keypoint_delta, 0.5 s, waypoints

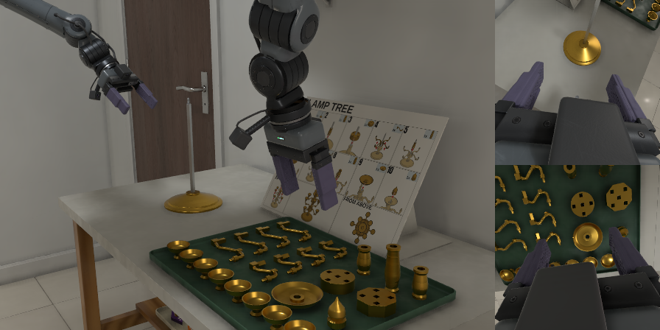R 93 270 871, 23 96 15, 55 0 -84, 87. L -297 211 1509, 63 64 -43, -57 0 -82, 94. Base. Camera 450, -1 25 97, 100 2 0

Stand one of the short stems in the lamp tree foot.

R527560516566473511536473557 L500500500500500500500499500 B500501500
